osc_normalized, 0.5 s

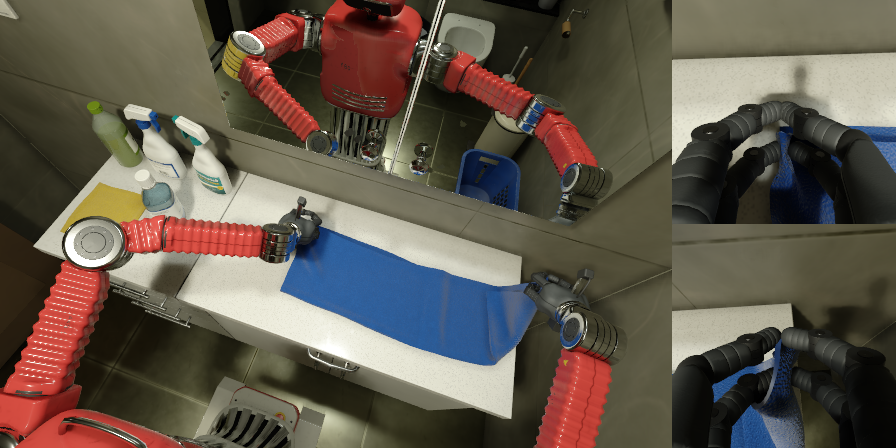R 688 -625 167, 72 -4 -70, -5 -100 0, 0, tips 18 -9 144, 18 6 143, -18 10 144, -18 -9 144. L 711 -19 70, 71 -5 -70, -7 -100 0, 0, tips 19 2 147, 18 -7 148, -18 -6 147, -18 11 147. Camera 257 -206 922, 48 11 -87, 32 -95 5

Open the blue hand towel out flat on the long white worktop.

[0.018, 0.111, -0.200, 0.000, 0.008, -0.027, 1.00, 0.000, 0.000, 0.000, 0.000, 0.000, 0.000, 0.000, 0.000, 0.000, 0.000, 0.000, 0.000, -0.042, 0.594, 0.000, 0.000, 0.000, 0.000, 1.00, 0.000, 0.000, 0.000, 0.000, 0.000, 0.000, 0.000, 0.000, 0.000, 0.000, 0.000, 0.000]
